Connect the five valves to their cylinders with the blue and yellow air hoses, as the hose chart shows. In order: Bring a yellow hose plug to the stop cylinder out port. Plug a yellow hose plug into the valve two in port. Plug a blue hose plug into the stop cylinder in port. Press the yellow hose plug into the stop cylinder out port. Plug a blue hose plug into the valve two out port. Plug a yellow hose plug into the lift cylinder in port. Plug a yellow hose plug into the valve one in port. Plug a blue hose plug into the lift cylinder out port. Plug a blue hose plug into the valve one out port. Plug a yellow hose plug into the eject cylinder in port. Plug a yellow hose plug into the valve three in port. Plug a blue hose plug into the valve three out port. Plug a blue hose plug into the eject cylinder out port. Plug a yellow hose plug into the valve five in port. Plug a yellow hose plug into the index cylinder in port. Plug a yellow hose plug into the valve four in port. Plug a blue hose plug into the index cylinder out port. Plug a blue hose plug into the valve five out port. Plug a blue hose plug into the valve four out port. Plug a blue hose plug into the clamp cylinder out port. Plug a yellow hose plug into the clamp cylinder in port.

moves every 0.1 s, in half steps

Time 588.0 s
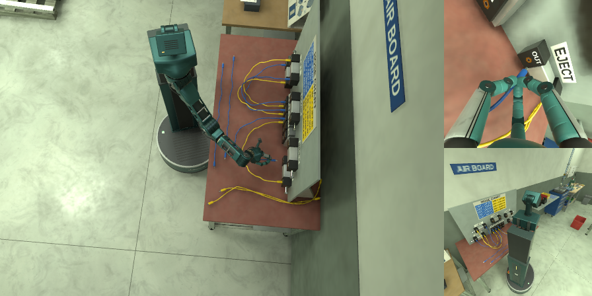C572 R587999392580560496525461412000t500490653i505503652m491505654e498967426

R522514500
R515514500
R509512499
R504508500
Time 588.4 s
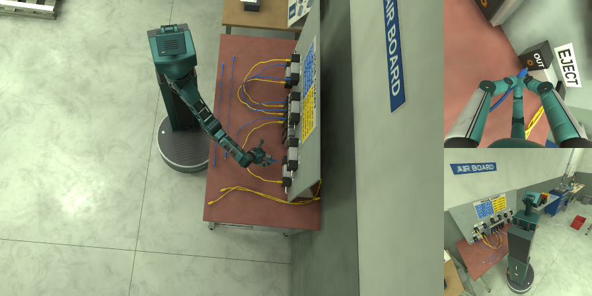C572 R589999392580560496526461412000t500490653i505503652m491505654e501964425

hold
R500500500
hold
hold
